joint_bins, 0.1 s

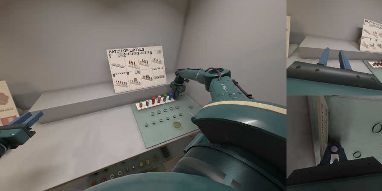R joints 82 66 -109 43 108 -70 65, 435 -648 38, -1 0 -100, -100 2 1, 21. L joints -61 136 33 118 -36 -43 -36, 562 140 244, 86 -50 -14, -50 -86 0, 32. Torso joints 416. Base. Head -37 38. Camera 98 -53 536, 63 -48 -61, -61 -79 0

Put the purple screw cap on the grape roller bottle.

135 130 130 130 123 120 129 29 128 128 128 128 128 128 128 74 128 128 128 128 128 128
